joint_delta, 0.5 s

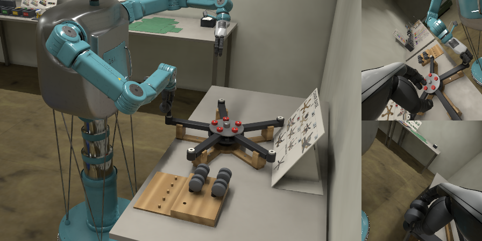R joints 58 4 -85 94 62 -59 -4, 290 144 153, -10 -3 -99, -2 100 -2, 42, tips 15 18 124, 24 75 125, 7 75 125. L joints 105 67 -99 86 126 -73 -61, 470 342 366, 0 0 -100, -26 97 0, 36, tips 15 -21 124, 24 -72 125, 6 -72 125. Torso joints 388. Base. Camera 864 -1445 941, -27 85 -46, 95 31 2

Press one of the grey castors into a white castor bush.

R502502502508499494506485t502522496i499491499m499491497 L501501500502500500501501t500499500i500500500m500500500 B500500500
